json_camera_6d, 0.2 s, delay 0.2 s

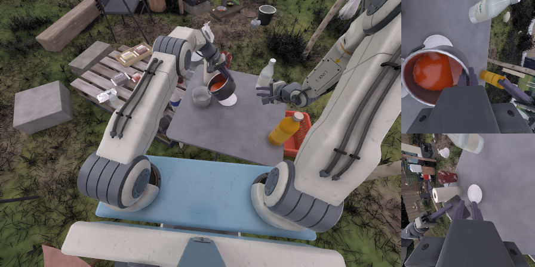R 275 -198 709, -25 -30 92, 22 91 36, 17. L 157 -280 787, 64 46 62, 75 -19 -63, 4. Camera 752, 0 -47 -88
{"right": {"position": [0.275, -0.198, 0.709], "rotation": [0.943, -0.293, 0.158, 0.222, 0.907, 0.359], "gripper": 0.017}, "left": {"position": [0.157, -0.280, 0.787], "rotation": [0.174, -0.867, 0.467, 0.752, -0.189, -0.632], "gripper": 0.004}}

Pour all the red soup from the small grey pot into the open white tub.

{"right": {"position": [0.275, -0.198, 0.709], "rotation": [0.943, -0.293, 0.158, 0.222, 0.907, 0.359], "gripper": 0.017}, "left": {"position": [0.145, -0.293, 0.787], "rotation": [0.106, -0.874, 0.474, 0.641, -0.304, -0.705], "gripper": 0.000}}
